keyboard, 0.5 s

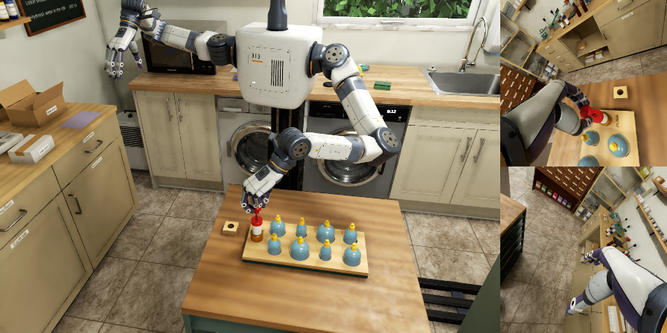R -427 385 1196, 0 100 0, -42 0 -91, 96, tips 15 -12 123, 21 106 124, 4 106 125, -13 107 122, -28 104 102. L 5 663 790, 0 100 0, 93 0 36, 22, tips 15 -28 124, 24 -65 125, 6 -64 126, -10 -42 56, -22 -41 51. Base. Camera 818, -1 55 83, 100 2 0

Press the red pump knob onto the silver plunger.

L> f12 x15
